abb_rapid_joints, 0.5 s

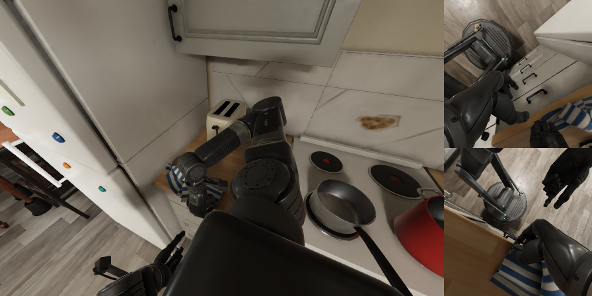R joints 62 83 -89 141 76 -76 -25, 172 -315 21, -17 -53 -83, 0 84 -54, 1, tips 15 34 125, 16 57 126, 7 44 74, -10 40 66, -22 39 60. L joints 79 6 -115 122 -136 50 43, 207 -162 15, 1 -93 -37, 0 -37 93, 39, tips 15 -10 125, 15 -84 125, 6 -44 74, -10 -40 66, -21 -39 60. Torso joints 377. Camera 25 -79 563, 31 -68 -67, -91 -41 0
T_ROB_R: MoveAbsJ [62.0,83.1,-88.9,141.2,76.1,-76.1,-25.5], vmax, fine, tool0;
T_ROB_R: g_MoveTo 1.2;
T_ROB_R: Set_thumb [15.3,34.0,124.5];
T_ROB_R: Set_index [16.0,56.7,125.8];
T_ROB_R: Set_middle [6.6,43.7,74.0];
T_ROB_R: Set_ring [-9.7,40.4,66.0];
T_ROB_R: Set_little [-21.5,39.2,59.6];
T_ROB_L: MoveAbsJ [78.6,5.7,-114.8,122.2,-135.9,50.1,42.8], vmax, fine, tool0;
T_ROB_L: g_MoveTo 39.1;
T_ROB_L: Set_thumb [15.2,-9.6,124.6];
T_ROB_L: Set_index [15.4,-83.8,125.2];
T_ROB_L: Set_middle [6.2,-43.6,74.4];
T_ROB_L: Set_ring [-9.9,-40.3,66.1];
T_ROB_L: Set_little [-21.5,-38.9,59.7];
Set_torso [377.4];

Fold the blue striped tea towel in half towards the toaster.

T_ROB_R: MoveAbsJ [61.7,82.9,-89.0,141.1,76.2,-75.0,-25.6], vmax, fine, tool0;
T_ROB_R: g_MoveTo 0.0;
T_ROB_R: Set_thumb [15.3,43.8,123.9];
T_ROB_R: Set_index [17.4,47.9,124.6];
T_ROB_R: Set_middle [6.6,43.8,74.1];
T_ROB_R: Set_ring [-9.7,40.3,65.4];
T_ROB_R: Set_little [-21.8,39.5,59.5];
T_ROB_L: g_MoveTo 39.7;
T_ROB_L: Set_thumb [15.2,-9.4,124.6];
T_ROB_L: Set_middle [6.0,-43.6,74.9];
T_ROB_L: Set_ring [-10.7,-40.4,66.2];
T_ROB_L: Set_little [-21.0,-38.9,59.0];
